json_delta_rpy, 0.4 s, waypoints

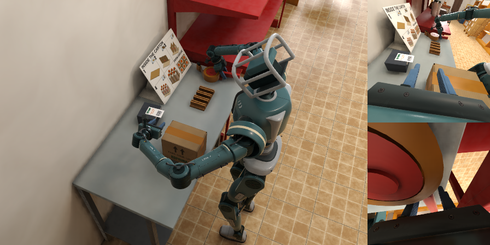R 354 -550 883, -49 -7 -87, 14 -99 0, 46. L 502 155 1103, -2 -90 -43, -100 2 0, 44. Base. Camera -46 1085 2432, 25 -58 -78, -92 -39 -1

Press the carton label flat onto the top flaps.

{"right": {"position": {"x": 40.4, "y": 23.6, "z": 75.4}, "rotation": {"roll": 1.3, "pitch": -3.7, "yaw": 3.4}, "grip": 0.44}, "left": {"position": {"x": 0.0, "y": 0.0, "z": 0.1}}, "base": {"forward": -0.1, "left": 0.0, "turn_left": 0.0}}
